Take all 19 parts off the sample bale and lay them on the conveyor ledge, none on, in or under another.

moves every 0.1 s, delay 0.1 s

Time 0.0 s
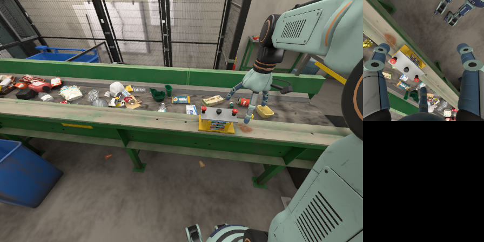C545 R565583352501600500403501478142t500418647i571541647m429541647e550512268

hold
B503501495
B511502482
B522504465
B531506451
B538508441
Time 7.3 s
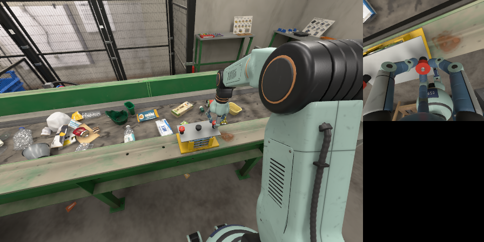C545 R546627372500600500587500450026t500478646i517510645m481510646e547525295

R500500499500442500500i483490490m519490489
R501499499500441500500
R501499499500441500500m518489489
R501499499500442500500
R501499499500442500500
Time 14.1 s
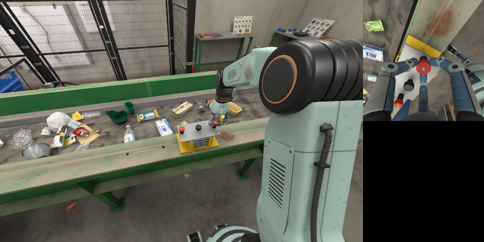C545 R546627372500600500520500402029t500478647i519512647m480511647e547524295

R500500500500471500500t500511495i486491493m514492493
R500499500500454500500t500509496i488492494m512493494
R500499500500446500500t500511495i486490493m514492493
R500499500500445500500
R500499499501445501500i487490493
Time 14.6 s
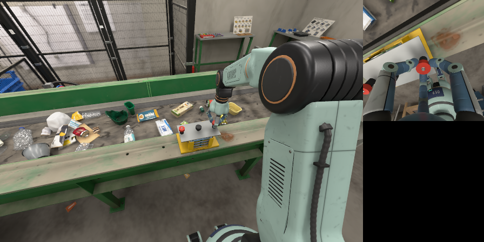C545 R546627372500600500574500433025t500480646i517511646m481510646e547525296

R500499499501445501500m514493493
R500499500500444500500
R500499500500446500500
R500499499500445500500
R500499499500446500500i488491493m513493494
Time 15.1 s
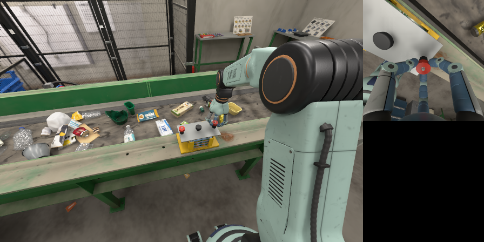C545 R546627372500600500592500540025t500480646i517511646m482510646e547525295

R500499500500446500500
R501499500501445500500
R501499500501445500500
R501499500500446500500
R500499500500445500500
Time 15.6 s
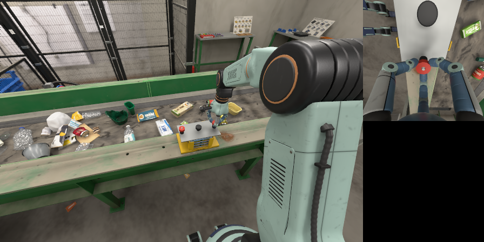C545 R546627372500600500512500599025t500480646i518511646m482510646e547524295

R500499500500445500500
R501499500500445500500
R501499500500445500500i487490493m512492494
R500499500500445500500
R500499500501446500500
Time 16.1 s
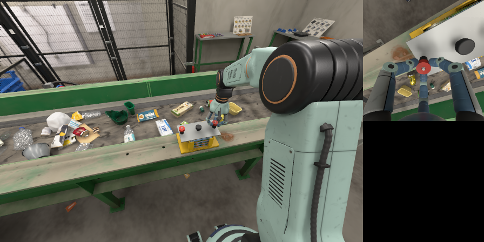C545 R546627372500600500421500561025t500480646i518511646m482511646e547524295

R501499500501446500500
R501499500500445500500
R500499500500445500500
R500499500500445500500
R501499500501445500500
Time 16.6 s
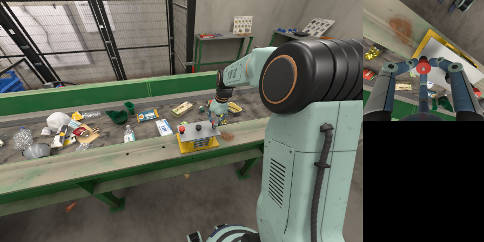C545 R546627372500600500407500463025t500480646i518511646m482510646e547524295

R500499500501445500500
R500499500500445500500
R500499500500449500500
R500499500500468500500
R500499500500489500500
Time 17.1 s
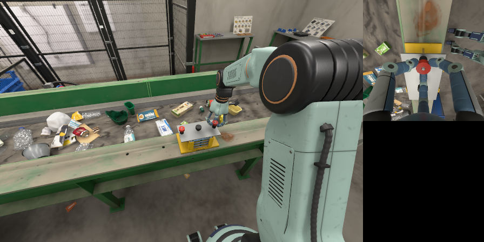C545 R546626372500600500478500402025t500480646i518511646m482510646e547524295

hold
hold
R500499500500502500500t500506498i494494497m506496498
R500499500500507500500t500499500i499500500m501500500
R500500500500526500500t500498500i502501500m498501500
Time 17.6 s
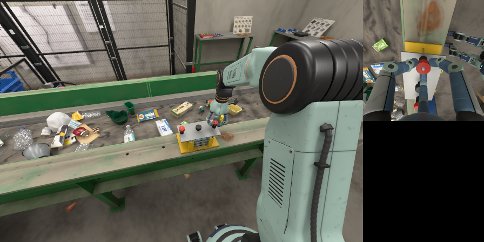C545 R546626372500600500480500402026t500479646i518511646m481511646e547525295

R500500500500545500500t500496500i503502500m496501500
R500500500500553500500i503502500m496501500
R500500499500556500500
R500500499500555500500t500498500i502501500
R500500500499556500500
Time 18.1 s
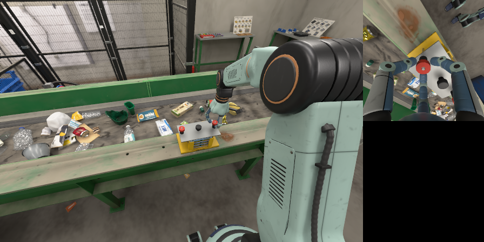C545 R546626372500600500412500452035t500475647i522513647m477513647e547524295

R500500500499556500500
R500500500500555500500
R500500500500556500500i501500500
R500500500499555500500
R500500500499555500500
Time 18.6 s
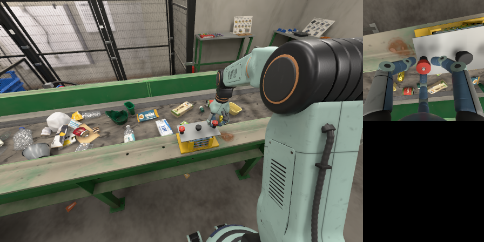C545 R546626372500600500415500553037t500474647i523513647m477513647e547524295

R500500500500555500500
R500500500500555500500
R500500500500555500500
R500500500500554500500
R500500500500555500500
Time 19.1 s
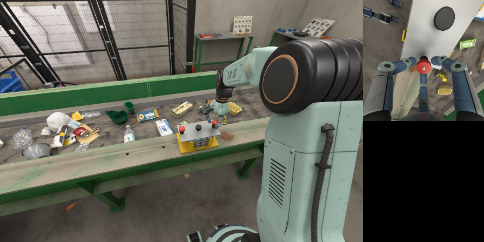C545 R546626372500600500504500600037t500474647i523513647m477513647e547524295

R500500500500555500500
R500500500500556500500
R500500500500556500500
R500500500500555500500
R500500500500555501500
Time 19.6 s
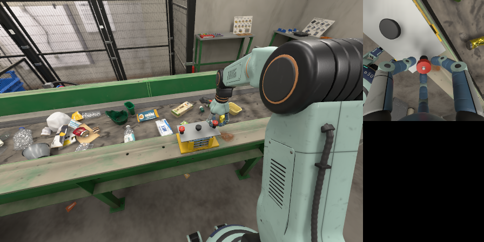C545 R546626372501600500584499555037t500474647i523513647m477513647e547524295

R500500500500556501500
R500500500499555500500
R500500500499555500500
R500500500500554499500
R500500500500554499500
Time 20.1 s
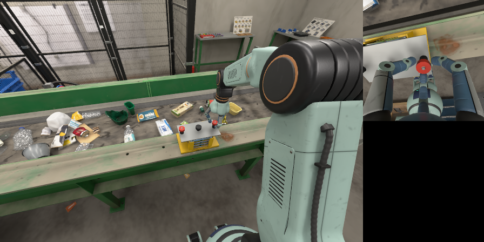C545 R546626372500600500584500446037t500474647i523513647m477513647e547524295

R500500500500555500500
R500500500500552500500
R500500500500532500500
hold
hold
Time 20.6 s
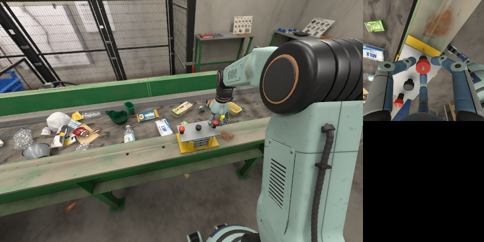C545 R546626372500600500519500402037t500474647i523513647m477513647e547524295

hold
R500500500500499500500t500505500i495498500m505498500
R500500500500497500500
R500500500500494500500t500505500i495498500m504498500
R500500500500488500500t500503499i496497498m504497498
R500500500500471500500t500508496i491494495m511494494
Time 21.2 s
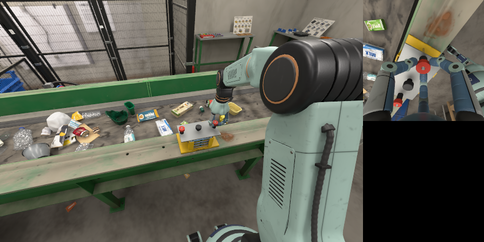C545 R546626372500600500523500403029t500477647i519511647m480512647e547524295

R500500500500453500500t500508496i491494495
R500500500500446500500t500509496i490493495m513494494
R501499500500445500500t500511495i487492493m516493492
R500499500500445500500t500513494i484490491m518492491
R500499500501445500500t500515493i482489489m520491489
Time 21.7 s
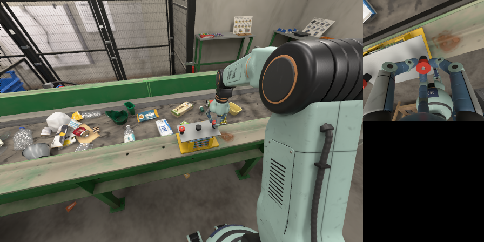C545 R546626372500600500586500450026t500479646i517510646m482510646e547524295

R500499500501445501500t500514493
R500499500500445500500
R500499500500445500500
R500499500500445500500
R500499500500446500500
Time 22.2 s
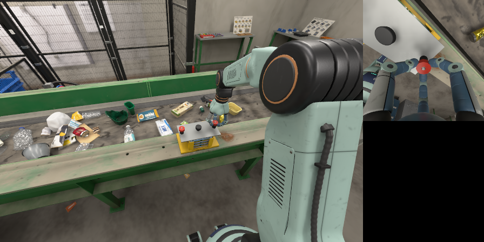C545 R546627372500600500587500550025t500480645i517511645m482510645e547524295

R500499500500446500500
R500499500500445500500
R500499499500446500500
R500499499500445501500
R500499499500446501500
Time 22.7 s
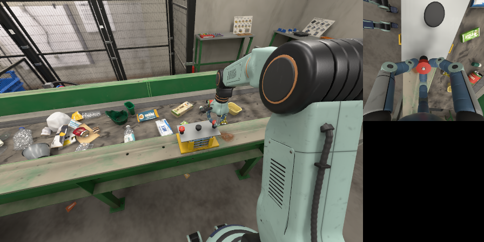C545 R546626372500600500502500600025t500480645i517511645m482510645e547524295

R500499499500444500500
R500499499500444500500t500513494i483488489m520492489
R500499499500446500500
R500499499501445500500
R500499499501445500500
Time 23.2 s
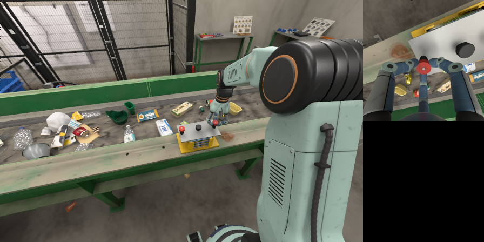C545 R546626372500600500415500552025t500480645i517511645m482510645e547524295

R500499499500445500500
R500499499500446500500
R500499499500446500500
R501499499501445500500
R501499499501445500500
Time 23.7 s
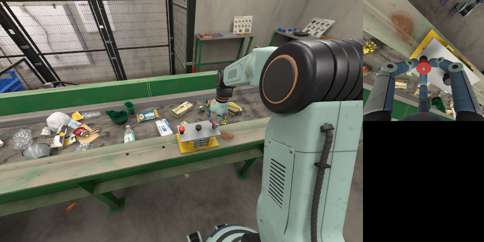C545 R546626372500600500407500463025t500480645i517510645m482510645e547524295

R501499499501445499500m521493489
R501499499500449499500
R501499499500467500500
hold
hold
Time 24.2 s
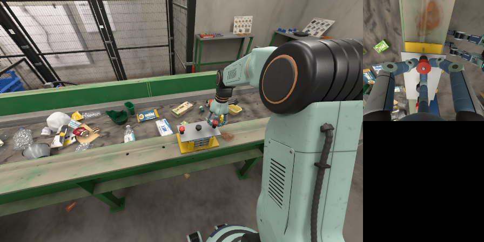C545 R546626372500600500481500402025t500480645i518510645m483510645e547524295

hold
R501499499500502500500t500507497i491494495m511496495
R501499499500508500500t500499500i499500500m501500500
R501499499500526500500t500498500i502501500m498501500
R501499500499546500500t500497500i502502500m497502500
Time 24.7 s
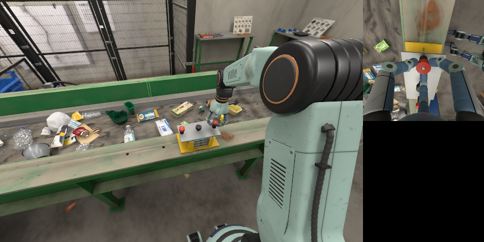C545 R546626372500600500473500404028t500478646i519510646m482511646e547524295

R501500500499554500500
R500500500500555499500t500500499
R499500500500556499500
R499500500500555500500m499500500
R500500500499556501500t500499501i501500500
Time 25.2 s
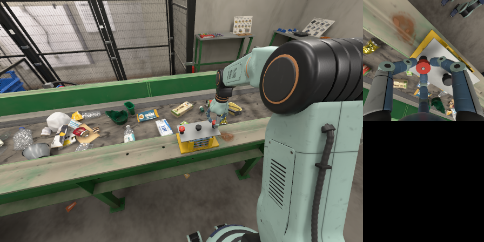C545 R546626372501600500404501472032t500476645i520512645m479513646e547524295

R500500500499556501500i501501500
R500500500500555500500t500498501i502501501m499500500
R500500500500556499500m498500501
R500500500499555500500t500498501
R500500500499555500500i501501500m499501500
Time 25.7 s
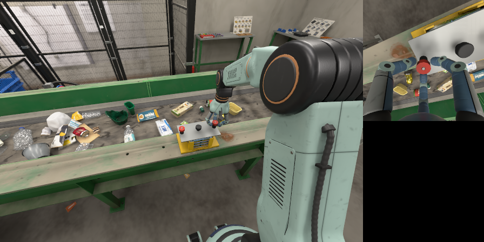C545 R546626372500600500421500562035t500474646i522513646m478513646e547524295

R500500500500555500500
R500500500500556500500
R500500500500555500500
R500500500500555500500
R500500500500555500500
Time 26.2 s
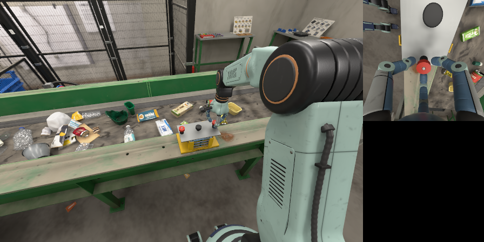C545 R546626372500600500526500597038t500473647i523514646m477514646e547524295

R500500500500554500500
R500500500500556500500
R500500500500556500500
R500500500500555500500
R500500500500556500500
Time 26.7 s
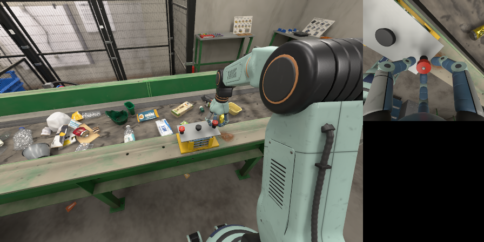C545 R546626372500600500593500537038t500473647i523514646m477514646e547524295

R500500500500555500500
R500500500500556500500
R500500500500556500500
R500500500500554500500
R500500500500554500500
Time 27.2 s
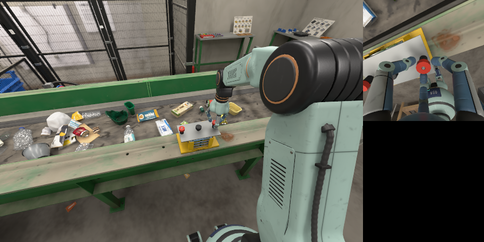C545 R546626372500600500578500437038t500473647i523514646m477514646e547524295

R500500500499552500500
R500500500500532500500
R500500500500511500500
hold
hold
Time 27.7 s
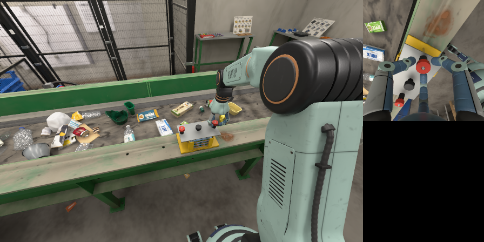C545 R546626372500600500519500402038t500473647i523514646m477514646e547524295

hold
hold
R500501500
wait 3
R500500500500499500500t500506500i497498501m503498501
R500500500500498500500
R500500500500494500500t500505500i496497500m504497500
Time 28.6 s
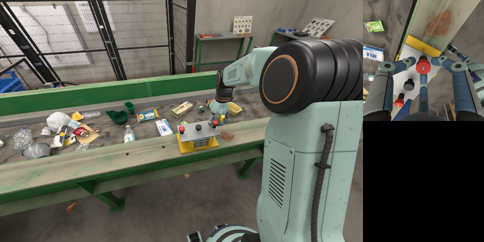C545 R546626372500600500519500402036t500474647i523513647m477513646e547524295

R500500500500487500500t500502499i497498499m503498499
R500500500500470500500t500507497i492495496m508495496
R500500499500454500500i492495496m508496496
R500500499500448500500t500507497
R500499499501445500500t500511495i489493494m512495494
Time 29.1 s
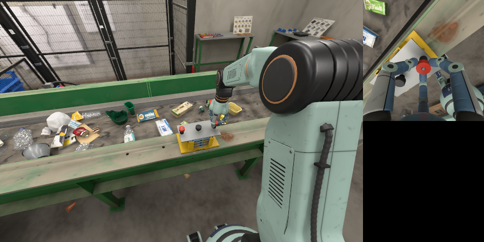C545 R546626372500600500551500414027t500478647i518511646m481510646e547524295

R500499499501445501500t500513494i486492493m515493493
R500499500500445500500t500515493i484490491m517492491
R500499500500446500500t500516492i482489489m518491490
R500499500500445500500
R500499500500446500500t500515493
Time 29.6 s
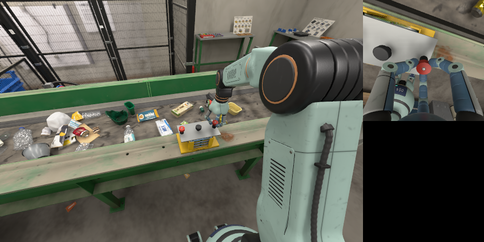C545 R546626372500600500599500510025t500480646i517511645m482509645e547524295

R500499500500445500500
R500499500500445500500
R500499500501444501500
R500499500500444501500
R500499500500445500500i483488490m519493490
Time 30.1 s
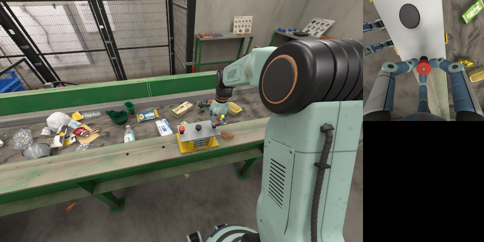C545 R546626372500600500542500591025t500480646i517511645m482509645e547524295

R500499500501446500500
R500499500501445500500
R500499500500445500500
R499499500500445500500
R499499500500446500500
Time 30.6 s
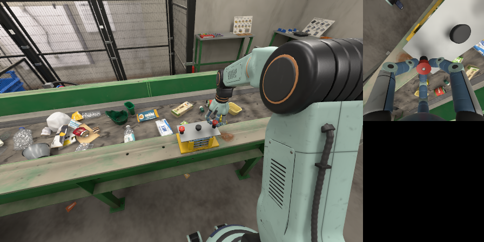C545 R546626372500600500452500588025t500480646i517511645m482509645e547524295

R499499500500445500500
R499499500500444500500
R499499499501446500500
R499499499501447500500i483487490m519493490
R499499499500446500500
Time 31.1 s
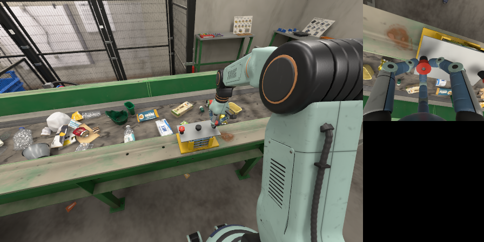C545 R546626372500600500400500492025t500480646i517511645m482509645e547524295

R499499499500445500500
R500499499500445500500
R500499499500445500500
R500499499500449500500
R500499499500469500500
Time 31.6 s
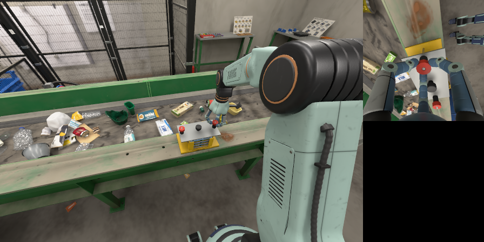C545 R546626372500600500456500410025t500480646i518510645m482510645e547524295

R500499499500488500500
hold
hold
R500499499500502500500t500512495i487491492m515495493
R500499499500508500500t500504498i495497498m505498498
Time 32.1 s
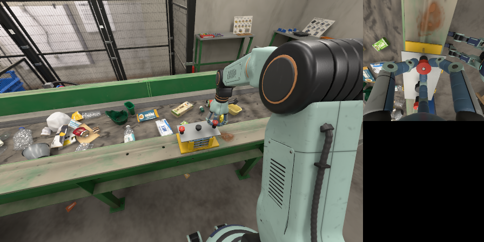C545 R546626372500600500482500402025t500480646i518510645m482510645e547524295

R500499499500527500500t500499500i501501500m499500500
R500499499500546500500t500497500i502502500m497501500
R500500499500555500500i502502500m497501500
R500500500500557500500
R500500500500557500500t500499500
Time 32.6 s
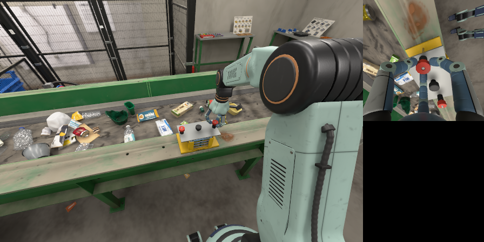C545 R546626372500600500430500429031t500476646i520511646m480511645e547524295

R500500500499556500500
R500500500499556500500t500499500
R500500501500557500500t500498500i501501500m499501500
R500500500500557500500
R500500500500557500500i502501501m499501501
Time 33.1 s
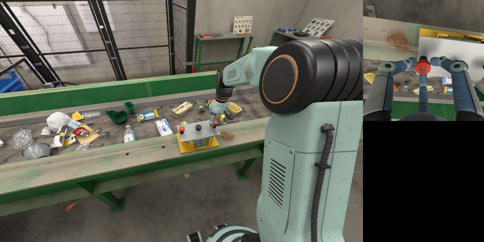C545 R546626372500600500404500528034t500475646i521512646m479512646e547524295

R500500500500557500500m499501501
R500500500500556500500m499501501
R500500500500557500500
R500500500500553501500i500501500
R500500500500532501500
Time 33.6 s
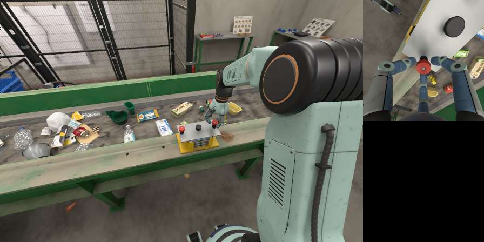C545 R546626372501600500479500598037t500474646i523513647m477513647e547524295

R500500500500511500500
hold
R500500500
Rt500504500i496497500m504497500
R500500500500499500500
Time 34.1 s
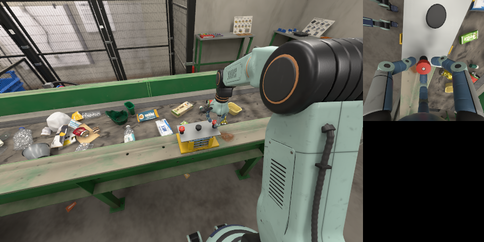C545 R546626372500600500508500600037t500474646i523514647m477513647e547524295

R500500500500497500500t500504501i496497500m504497500
R500500500500494500500t500501500i498499499m503499499
R500500500500488500500t500505498i491495496m509495496
R500500500500470500500t500509495i486492492m515492492
R500500500500454500500t500509496
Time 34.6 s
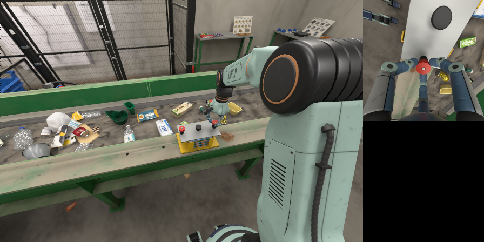C545 R546626372500600500492500600027t500479646i518511646m481510646e547524295

R500499499500446500500t500510495i486490492m515492492
R500499499500444500500t500512495i485489492m517491491
R500499499500445500500t500513494i483488490m519490489
R500499499500444500500t500514494i482488490m520490489
R500499500501444500500
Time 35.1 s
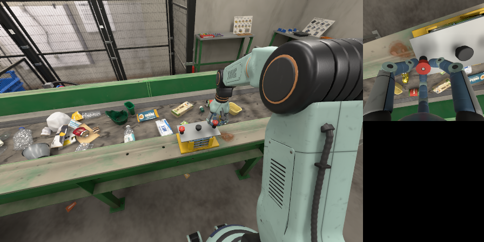C545 R546626372500600500411500545025t500480645i517511645m482510646e547524295

R500498500501445500500i483487490
R500498500500445500500
R500498500500445500500
R500497500501444500500
R500497500501445500500
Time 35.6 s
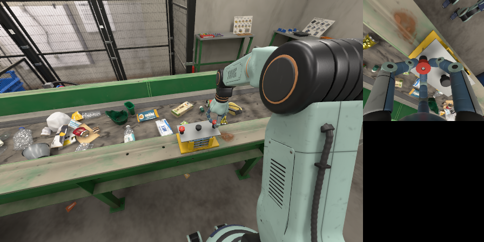C545 R545626372500600500416500445025t500479645i518510646m483510646e547524295

R500497500500444500500
R500498499500449500500
R500500500500468500500t500514493i481489489m517489490
R500500500500488500500
hold
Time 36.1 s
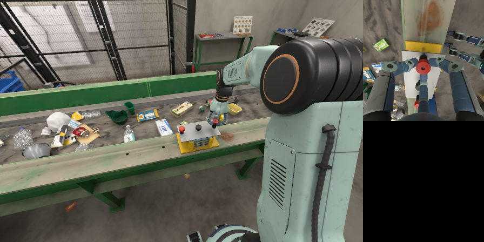C545 R545625372500600500482500402025t500479646i518510646m483510645e547524295

hold
hold
R500491500
R501483500500501500500
R506481501500506500500
R510484502500510500500
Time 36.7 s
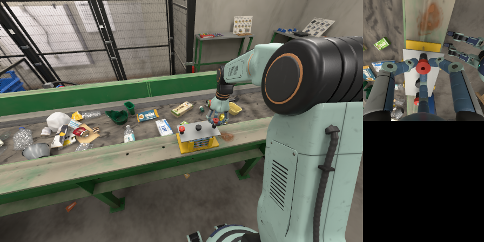C545 R546621372500600500482500402025t500479645i518510646m483510645e547523293

R508491502500508500500
hold
hold
hold
R515501504500504500500m517488490
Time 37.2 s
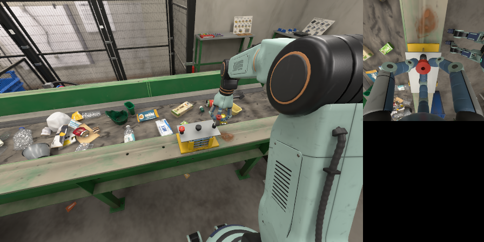C545 R549617372500600500472500404025t500479645i518510646m483510645e548522292

R532501508500509500500
R547501511500517500500
R557501513500524500500
R561504515500530500500
R561507517500533500500
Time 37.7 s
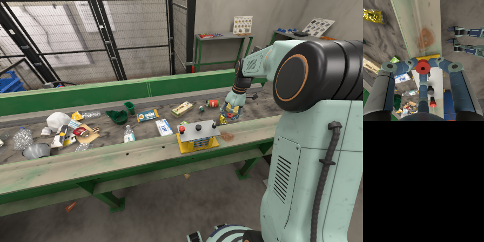C545 R567618377500600500450500414025t500479646i518510645m483509645e555526297

R558516520500534499500
R553524523500534499500
R547531524500533499500
R544537525500532499500
R537544523501527499500
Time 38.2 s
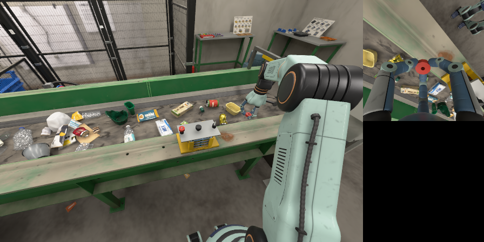C545 R598628388499600499408499461025t500479646i518510645m483509645e569540311

R530550519501522499500
R518548511501513499500
R507542505
R501530501501501500500
R499517500
